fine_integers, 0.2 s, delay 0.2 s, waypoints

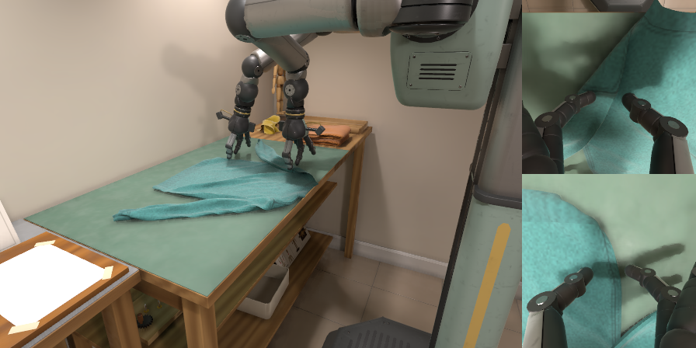R 677 -115 855, 27 4 -96, 17 -99 0, 38, tips 0 -29 145, 23 102 130, 0 27 147, -23 101 131. L 421 -87 864, 0 0 -100, 7 100 0, 31, tips 0 25 145, 23 -103 129, 0 -24 146, -23 -103 129. Base. Camera 34 819 1207, 46 -81 -36, -87 -49 -1
67739,-11472,85496,-30824,-2649,-4255,3842,0,-2879,14493,2303,10178,12999,0,2733,14663,-2303,10080,13085,42081,-8701,86372,1153,31373,1,3148,0,2526,14482,2303,-10279,12892,0,-2392,14604,-2303,-10261,12905,0,0,0

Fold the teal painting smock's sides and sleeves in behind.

67844,-11170,83768,-30826,-2640,-4283,3805,0,-2856,14494,2303,10288,12930,0,2765,14699,-2303,10329,12843,42222,-8640,84366,1153,31372,-9,3201,0,2608,14460,2303,-10271,12901,0,-2427,14613,-2303,-10222,12908,0,0,0
